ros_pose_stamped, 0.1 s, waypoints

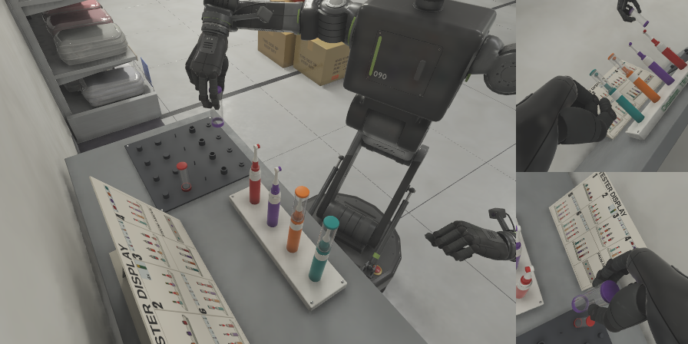R 452 -294 319, 1 1 -100, 94 33 2, 22, tips 15 28 124, 24 65 125, 7 65 125, -10 43 56, -22 42 51. L 387 249 117, 55 -57 -61, -25 58 -77, 0, tips 35 -65 102, 21 -42 64, 6 -40 64, -10 -38 59, -22 -37 55. Base. Camera 916 159 741, -57 -40 -72, -59 80 2
right_pose: {position: {x: 0.4522, y: -0.2939, z: 0.3188}, orientation: {x: 0.579, y: 0.815, z: 0.007, w: 0.003}}
right_gripper: {position: 0.0218}
right_thumb: {thumb_x: 0.0151, thumb_y: 0.0281, thumb_z: 0.1243}
right_index: {index_x: 0.0243, index_y: 0.0647, index_z: 0.1254}
right_middle: {middle_x: 0.0067, middle_y: 0.0651, middle_z: 0.1249}
right_ring: {ring_x: -0.0104, ring_y: 0.0425, ring_z: 0.0558}
right_little: {little_x: -0.0218, little_y: 0.0417, little_z: 0.0511}
left_pose: {position: {x: 0.3866, y: 0.2486, z: 0.1171}, orientation: {x: -0.238, y: 0.865, z: -0.389, w: 0.212}}
left_gripper: {position: 0.0000}
left_thumb: {thumb_x: 0.0347, thumb_y: -0.0651, thumb_z: 0.1022}
left_index: {index_x: 0.0207, index_y: -0.0422, index_z: 0.0637}
left_middle: {middle_x: 0.0058, middle_y: -0.0398, middle_z: 0.0642}
left_ring: {ring_x: -0.0099, ring_y: -0.0377, ring_z: 0.0588}
left_little: {little_x: -0.0221, little_y: -0.0374, little_z: 0.0549}
base: {forward: 0.0000, left: 0.0000, turn_left: 0.000}

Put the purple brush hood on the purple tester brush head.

right_pose: {position: {x: 0.4619, y: -0.2181, z: 0.3222}, orientation: {x: 0.578, y: 0.816, z: 0.000, w: -0.002}}
right_gripper: {position: 0.0077}
right_thumb: {thumb_x: 0.0167, thumb_y: 0.0433, thumb_z: 0.1197}
right_index: {index_x: 0.0226, index_y: 0.0568, index_z: 0.1232}
right_middle: {middle_x: 0.0056, middle_y: 0.0581, middle_z: 0.1229}
right_ring: {ring_x: -0.0107, ring_y: 0.0428, ring_z: 0.0554}
right_little: {little_x: -0.0210, little_y: 0.0408, little_z: 0.0520}
left_pose: {position: {x: 0.3875, y: 0.2493, z: 0.1174}, orientation: {x: -0.241, y: 0.865, z: -0.388, w: 0.209}}
left_thumb: {thumb_x: 0.0347, thumb_y: -0.0649, thumb_z: 0.1014}
left_middle: {middle_x: 0.0058, middle_y: -0.0398, middle_z: 0.0641}
left_ring: {ring_x: -0.0100, ring_y: -0.0377, ring_z: 0.0587}
left_little: {little_x: -0.0217, little_y: -0.0371, little_z: 0.0549}
base: {forward: 0.0002, left: 0.0003, turn_left: 0.000}
